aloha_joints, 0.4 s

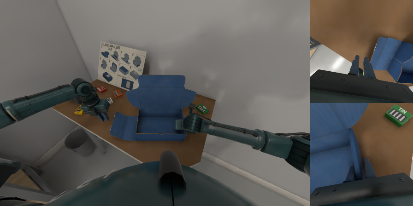R joints 54 34 -87 103 24 -70 74, 488 -106 26, 54 3 -84, 9 -100 2, 20. L joints 56 61 -69 98 78 -78 41, 446 308 83, 1 -13 -99, 11 -99 13, 14. Torso joints 495. Base. Camera 107 9 575, 70 7 -71, 10 -99 0
[0.972, 1.063, -1.207, 1.715, 1.368, -1.364, 0.714, 0.13, 0.935, 0.592, -1.516, 1.795, 0.427, -1.219, 1.295, 0.18, 0.495, 0.000, 0.000, 0.000]

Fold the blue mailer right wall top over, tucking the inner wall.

[0.969, 1.059, -1.206, 1.702, 1.367, -1.359, 0.714, 0.13, 0.920, 0.582, -1.526, 1.764, 0.391, -1.198, 1.308, 0.18, 0.494, 0.000, 0.000, 0.000]
